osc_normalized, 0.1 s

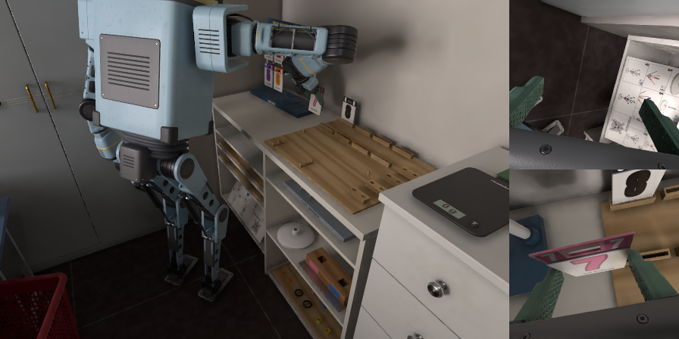R 424 -420 906, 47 -29 -83, -53 -85 0, 74. L 132 297 441, 55 -22 -80, 66 -48 58, 110. Base. Camera -882 -819 1435, 74 39 -55, 45 -89 -3

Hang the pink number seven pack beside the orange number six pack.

[0.067, 0.121, 0.025, 0.011, 0.018, 0.001, -0.17, 0.000, 0.000, 0.000, 0.000, 0.000, 0.000, -1.00, 0.000, 0.000, 0.000]
